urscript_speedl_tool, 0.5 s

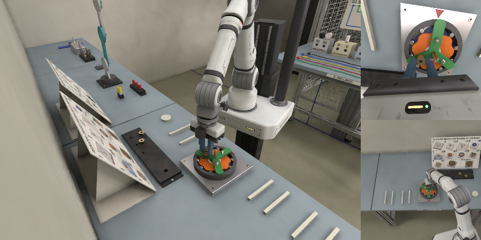R 68 541 595, -1 100 0, 73 1 -68, 24. Camera 619, -3 56 82, 100 4 0

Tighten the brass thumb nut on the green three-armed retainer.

speedl(in_tool([-0.001, -0.001, 0.001, 0.00, 0.01, 2.00]), a=5)
rq_move(224)
